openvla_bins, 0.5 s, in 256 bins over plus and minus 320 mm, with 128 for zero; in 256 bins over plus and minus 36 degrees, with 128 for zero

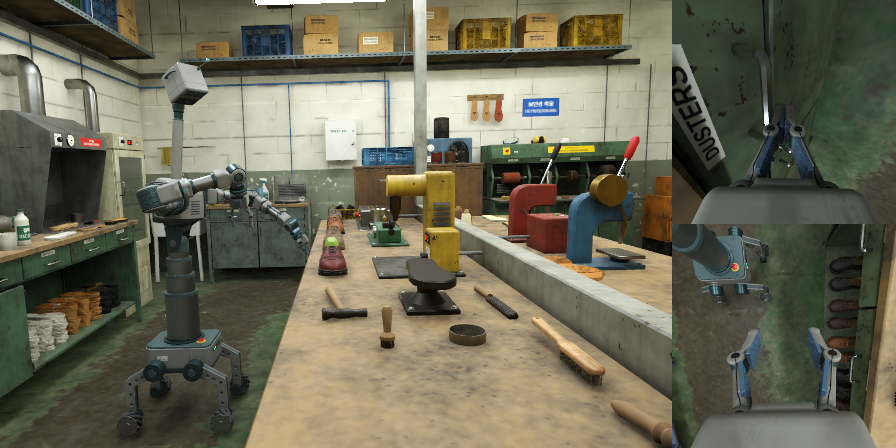R -384 -3 1926, 2 87 49, 100 -2 -2, 60. L -142 189 2712, 52 85 10, -85 52 7, 0. Base. Camera 1242, -3 -99 -12

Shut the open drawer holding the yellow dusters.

128 128 128 128 128 128 158 131 128 127 128 128 128 0 128 128 128
